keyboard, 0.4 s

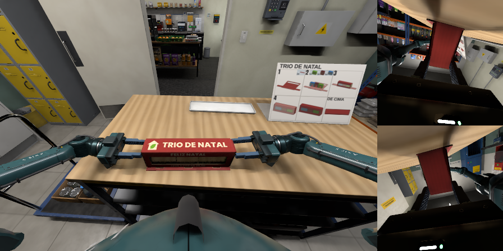R 174 365 291, -99 12 0, 0 0 -100, 55. L -176 367 290, 100 6 1, -1 0 100, 48. Base. Head 0 41. Camera 447, 0 66 75, 100 0 0

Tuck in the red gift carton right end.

R> a4 x3
